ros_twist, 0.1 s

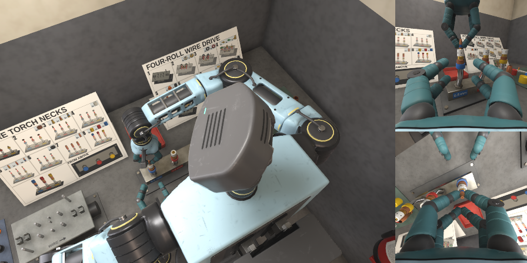R 373 115 177, 0 0 -100, 41 91 0, 4, tips 18 -8 130, 19 12 131, -19 5 130, -19 -6 130. L 290 151 120, 90 -38 22, -39 -92 0, 42, tips 19 29 131, 19 -30 132, -19 -29 131, -19 29 131. Base. Camera -88 165 1079, 45 -23 -86, -49 -87 -2

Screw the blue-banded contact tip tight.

right_twist: {linear: {x: -0.010, y: -0.009, z: 0.000}, angular: {x: 0.00, y: 0.00, z: -0.70}}
right_gripper: {position: 0.000}
right_thumb: {thumb_x: 0.000, thumb_y: 0.000, thumb_z: 0.000}
right_index: {index_x: 0.000, index_y: 0.000, index_z: 0.000}
right_middle: {middle_x: 0.000, middle_y: 0.000, middle_z: 0.000}
right_ring: {ring_x: 0.000, ring_y: 0.000, ring_z: 0.000}
left_twist: {linear: {x: 0.000, y: 0.000, z: 0.000}, angular: {x: 0.00, y: 0.00, z: 0.00}}
left_gripper: {position: 0.042}
left_thumb: {thumb_x: 0.000, thumb_y: 0.000, thumb_z: 0.000}
left_index: {index_x: 0.000, index_y: 0.000, index_z: 0.000}
left_middle: {middle_x: 0.000, middle_y: 0.000, middle_z: 0.000}
left_ring: {ring_x: 0.000, ring_y: 0.000, ring_z: 0.000}
cmd_vel: {linear: {x: 0.000, y: 0.000}, angular: {z: 0.00}}
